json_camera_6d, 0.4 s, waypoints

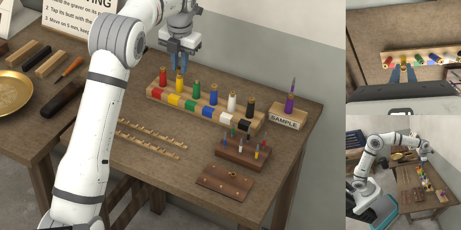R 19 -136 1502, 0 73 68, 87 33 -36, 17. Base. Camera 1039, -1 -74 -68
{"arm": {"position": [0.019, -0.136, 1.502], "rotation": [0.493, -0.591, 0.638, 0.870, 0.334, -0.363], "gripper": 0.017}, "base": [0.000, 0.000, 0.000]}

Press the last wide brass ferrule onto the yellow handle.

{"arm": {"position": [0.020, -0.129, 1.508], "rotation": [0.494, -0.591, 0.638, 0.870, 0.334, -0.364], "gripper": 0.008}, "base": [0.000, 0.000, 0.000]}
